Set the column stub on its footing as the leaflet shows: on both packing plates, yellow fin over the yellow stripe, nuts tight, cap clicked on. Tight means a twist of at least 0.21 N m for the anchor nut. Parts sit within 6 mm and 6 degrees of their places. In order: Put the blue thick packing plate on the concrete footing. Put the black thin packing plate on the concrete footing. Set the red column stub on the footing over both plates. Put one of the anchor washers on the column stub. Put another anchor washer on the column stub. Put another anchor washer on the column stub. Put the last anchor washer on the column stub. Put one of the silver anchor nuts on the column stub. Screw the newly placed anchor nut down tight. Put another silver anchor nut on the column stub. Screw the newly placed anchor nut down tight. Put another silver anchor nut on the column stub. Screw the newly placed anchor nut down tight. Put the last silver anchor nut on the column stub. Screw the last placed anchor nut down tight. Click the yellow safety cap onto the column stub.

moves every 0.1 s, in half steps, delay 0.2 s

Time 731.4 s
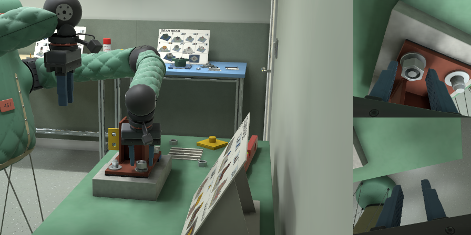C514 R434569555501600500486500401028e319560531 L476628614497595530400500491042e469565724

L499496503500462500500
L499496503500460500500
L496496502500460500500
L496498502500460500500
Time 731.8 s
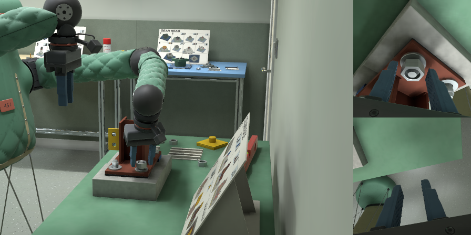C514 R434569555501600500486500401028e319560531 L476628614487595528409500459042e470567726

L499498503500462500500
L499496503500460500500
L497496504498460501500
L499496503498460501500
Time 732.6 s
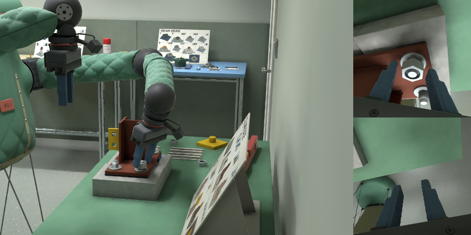C514 R434569555501600500486500401028e319560531 L476628614474595517444500417042e472568731

hold
hold
L498498501500500500496
hold
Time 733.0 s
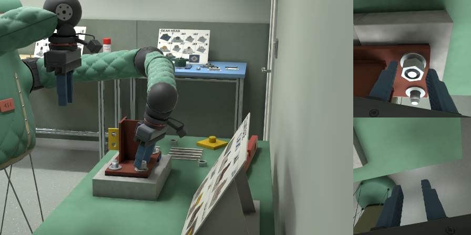C514 R434569555501600500486500401028e319560531 L476628615472595512459500409042e473567733

hold
L499496503500500500496
hold
L497496504499500498496
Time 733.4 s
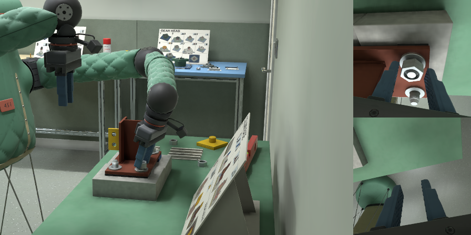C514 R434569555501600500486500401028e319560531 L476629614472595512459500409034e473567733

hold
L499496503498500501496
hold
L498496501500500500496
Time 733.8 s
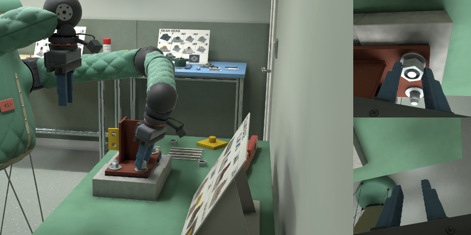C514 R434569555501600500486500401028e319560531 L476628614472595512459500409030e473567733

hold
hold
L499498503500516500500
L499498503500532500500
L499496503500540500500
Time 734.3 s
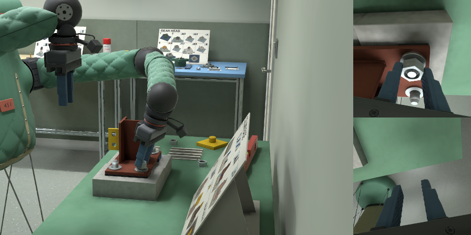C514 R434569555501600500486500401028e319560531 L476628614472595512458500409029e473567733

L499496503500540500500
L499498503499540498500
L498498501497540499500
L499498503498542501500
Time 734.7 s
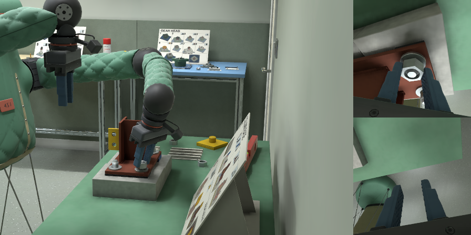C514 R434569555501600500486500401028e319560531 L476628614478595521431500427029e471567729

L499498503500540500500
L499498503500540500500
L499498503498540501500
L499498503498540501500
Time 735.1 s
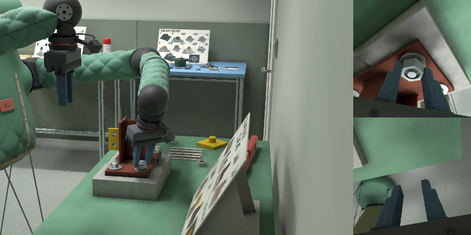C514 R434569555501600500486500401028e319560531 L476629614484595526415500448029e470567726

L499498503500540500500
L499498503500540500500
L499498503500540500500
L499498503500540500500
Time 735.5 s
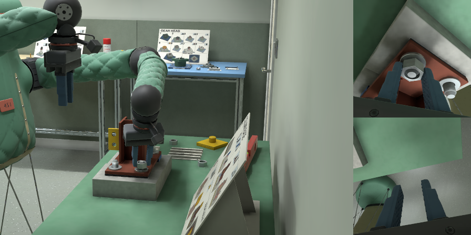C514 R434569555501600500486500401028e319560531 L476629614492595530403500476029e469566725

L499498503500540500500
L499498503500538500500
L499498503500538500500
L499498503500540500500
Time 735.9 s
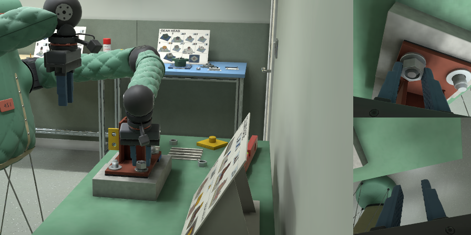C514 R434569555501600500486500401028e319560531 L476629614502595531400500506029e469565724

L499498503498540501500
L499498503500540500500
L498498501500540500500
L498498501500540500500
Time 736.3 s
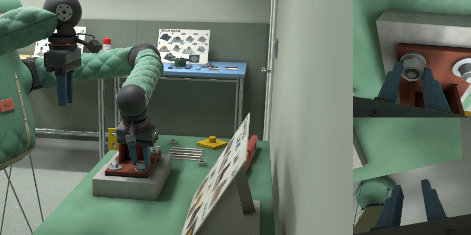C514 R434569555501600500486500401028e320560531 L476629614510595529406500535029e469564725

L498498501500540500500
L499498503498538501500
L499498503498538501500
L499498503500540500500
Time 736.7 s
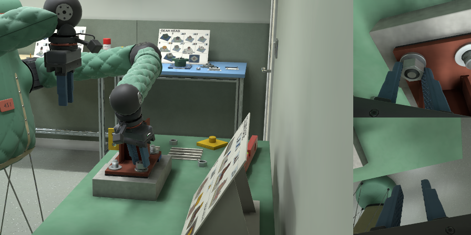C514 R434569555501600500486500401028e320560531 L476629614519595525421500561029e470562727

L499498503500538500500
L499498503500524500500
hold
hold
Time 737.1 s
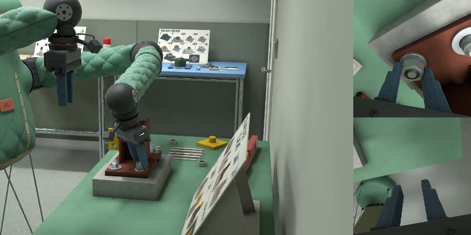C514 R434569555501600500486500401028e319560531 L476629614524595518440500580029e471561730

L498498501500500500514
hold
hold
hold
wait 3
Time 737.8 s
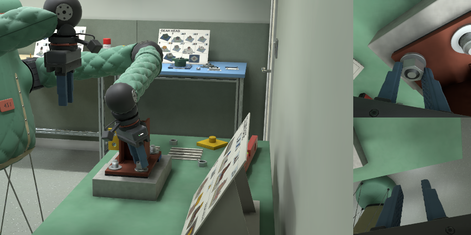C514 R434569555501600500486500401028e319560531 L476629614525595518442500581029e471561730

L497496504
L497496504500496500500
L497496504500482500500
L497496504500468500500
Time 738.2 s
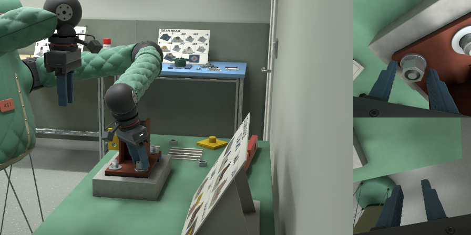C514 R434569555501600500486500401028e319560531 L476629613525595518441500581043e471561730

L499496503499462498500
L499498503500460500500
L499498503500460500500
L497496504500462500500
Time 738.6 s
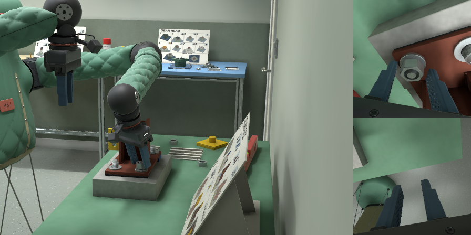C514 R434569555501600500486500401028e319560531 L476629614519595524421500562043e470562727

L499494503500460500500
L499496503500460500500
L498498501500460500500
L496498502500462500500
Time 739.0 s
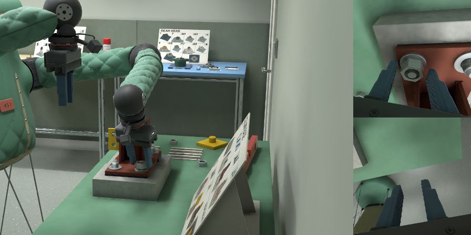C514 R434569555501600500486500401028e319560531 L476629614511595529407500536043e469564725

L497498504499460498500e493510481
L498496505499460498500
L497496504498460501500
L499496503498460501500
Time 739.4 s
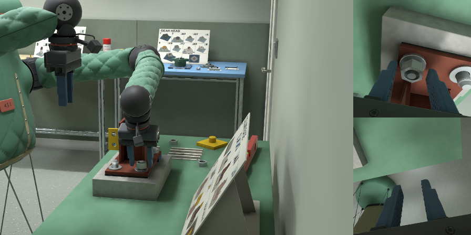C514 R434569555501600500486500401028e319560531 L476629614504595531401500511043e469564724

L499496503500462500500
L499496503500462500500
L497498504500460500500
L497498504500460500500
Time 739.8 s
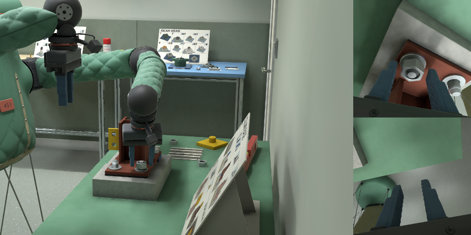C514 R434569555501600500486500401028e319560531 L476629614494595530402500481043e469566724

L499496503500460500500
L499496503500460500500
L499496503500460500500
L496498502498462501500
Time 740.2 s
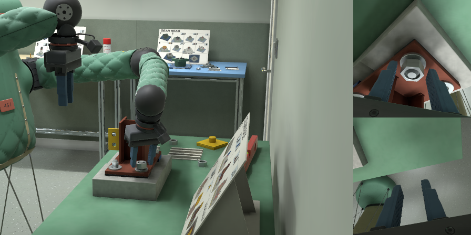C514 R434569555501600500486500401028e319560531 L476629614486595527412500453043e470567726

L497498504498462501500
L499496503500460500500
L499496503500460500500
L496496502500460500500
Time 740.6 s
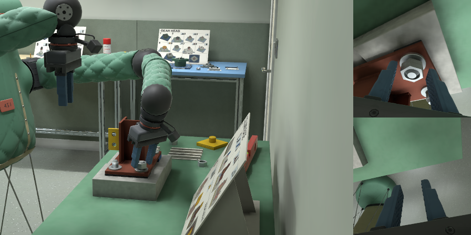C514 R434569555501600500486500401028e319560531 L476629614478595521429499429043e471568728

L496498502500460500500
L496496502500464500500
L499496503498476501500
hold
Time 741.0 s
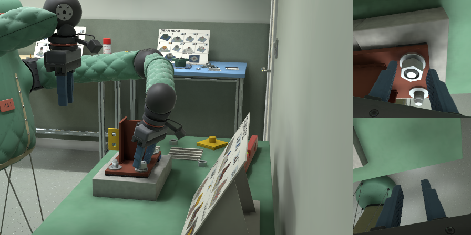C514 R434569555501600500486500401028e319560531 L476629614473595514453500412043e473568732

hold
hold
L498498501500500500496
hold
hold
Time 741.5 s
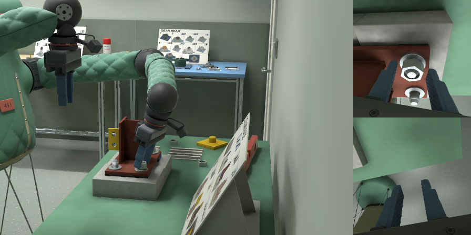C514 R434569555501600500486500401028e319560531 L476629614472595512460499409043e474569734

L497496504500500500496
L497496504500500500496
L499496503500500500496
L499496503500500500496
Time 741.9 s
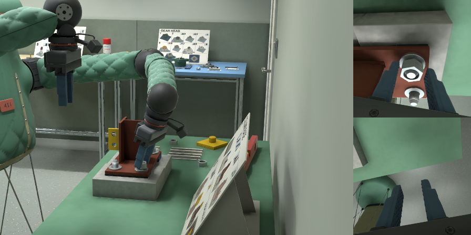C514 R434569555501600500486500401028e319560531 L476629614472595512460499408038e473569733

L497498504500500500496
L497498504499500498496
L498496501499500498496
hold
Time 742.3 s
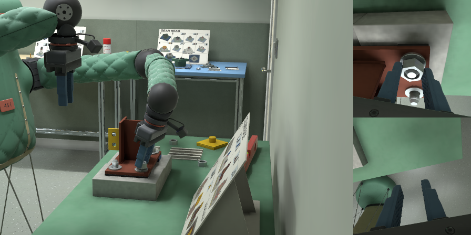C514 R434569555501600500486500401028e319560531 L476629614471595512460500408030e473569733

L498496501500502500496
hold
hold
L498496501500516500500
